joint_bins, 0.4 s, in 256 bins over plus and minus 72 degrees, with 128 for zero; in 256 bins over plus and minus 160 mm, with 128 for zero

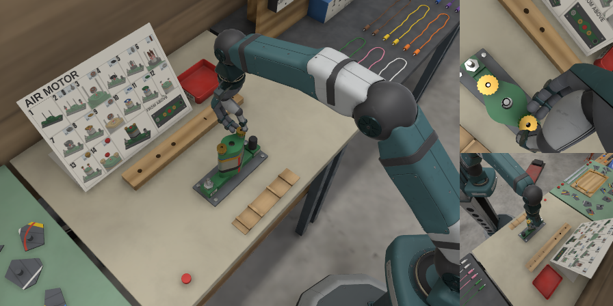R joints 45 43 64 73 -6, 471 -402 173, -46 39 -80, 61 -51 -60, 28, tips 15 25 124, 21 68 125, 4 68 125. Torso joints 630. Base. Camera 514 238 964, -2 -58 -82, -100 3 0

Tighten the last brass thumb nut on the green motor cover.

123 125 134 125 57 47 128 131 128 128 124 128 128 123 128 128 128 128 128
